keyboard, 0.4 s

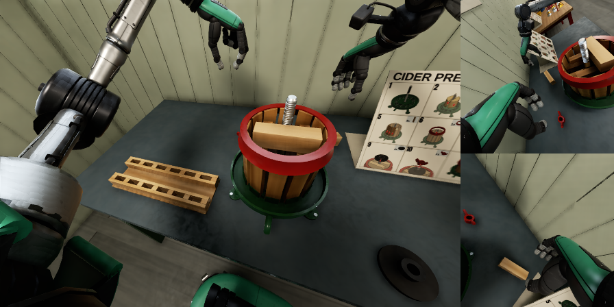R 309 236 439, 2 100 -9, -6 9 99, 56, tips 15 11 125, 21 82 126, 4 82 125, -13 83 122, -27 85 109. L -13 149 474, 0 100 0, -100 0 -3, 26, tips 14 -22 124, 24 -62 125, 7 -62 125, -10 -42 56, -21 -41 51. Base. Camera 470, -6 73 68, 100 9 0

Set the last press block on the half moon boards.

R> a10 f73 w14
